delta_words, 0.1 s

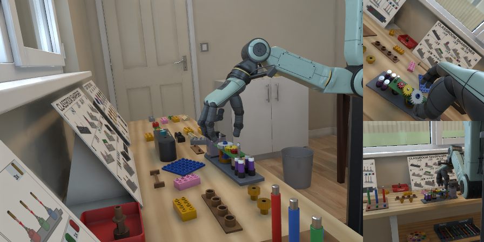R 107 226 815, -2 100 -1, -95 -2 -31, 58, tips 19 17 149, 31 94 150, 8 95 150, -14 48 79. Base. Camera 325, -2 21 98, 100 9 0

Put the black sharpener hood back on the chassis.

R up 21 near 1 tipright 1 open 1t500501500i500500500m500500500r500500500 B500500500
